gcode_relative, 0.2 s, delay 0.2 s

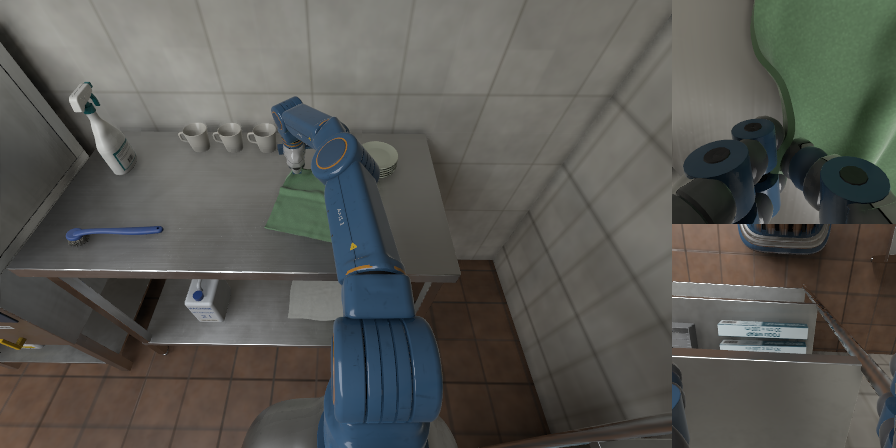R 379 11 1100, 0 0 -100, 0 100 0, 115, tips 0 -72 116, 15 70 117, -15 70 117. L -154 828 970, -4 24 -97, 15 -96 -24, 0, tips 0 9 117, 16 -9 120, -16 -9 120. Camera -21 75 1638, -1 62 -79, 100 1 0

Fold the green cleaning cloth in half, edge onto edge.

T2 G91 G1 X-3.0 Y12.1 Z-6.6 A3.4 B1.0 C-0.1 S0.0
